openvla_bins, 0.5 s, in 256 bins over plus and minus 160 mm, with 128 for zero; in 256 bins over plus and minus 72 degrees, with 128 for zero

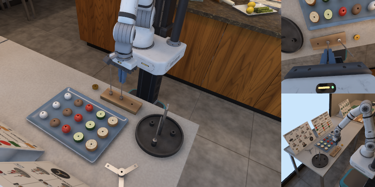R -81 -61 856, -10 71 70, -82 -46 35, 3. Base. Camera 708, 10 -71 -70

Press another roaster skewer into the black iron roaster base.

133 113 107 128 128 128 0 128 128 128
